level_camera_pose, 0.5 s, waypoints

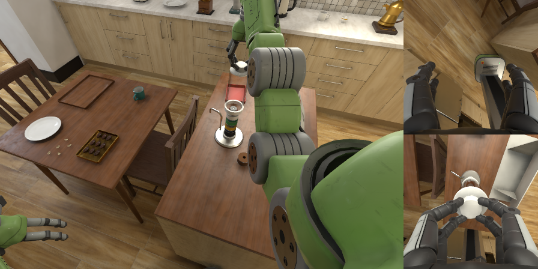R 142 383 647, 0 100 0, 100 0 -9, 24, tips 19 -19 145, 18 20 145, -18 16 145, -18 -15 146. L -451 595 115, 0 100 0, 88 0 47, 126, tips 18 74 147, 18 -74 147, -18 -74 147, -18 74 147. Base. Head -28 50. Camera 796, 0 77 64, 100 0 0
R536596412500600500600500491024t500500500i500500500m500500500r500500500 L387649279500600500588500547126t500500500i500500500m500500500r500500500 B500500500 E500500

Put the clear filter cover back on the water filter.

R536602412500600500600500491009t499524488i503461478m503467482r503536478 E501500
